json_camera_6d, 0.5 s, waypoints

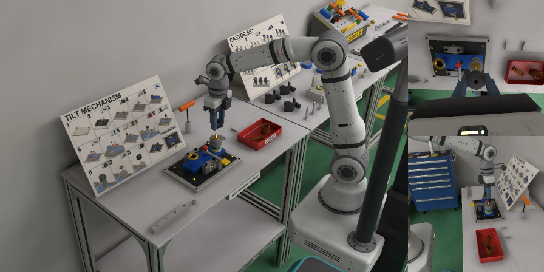R 49 -45 1686, 0 82 57, 58 -46 67, 39. Camera 1081, 0 -82 -57
{"arm": {"position": [0.049, -0.045, 1.686], "rotation": [-0.816, -0.328, 0.477, 0.579, -0.462, 0.672], "gripper": 0.039}}

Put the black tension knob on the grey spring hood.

{"arm": {"position": [0.043, -0.026, 1.704], "rotation": [-0.819, -0.326, 0.472, 0.574, -0.464, 0.675], "gripper": 0.029}}
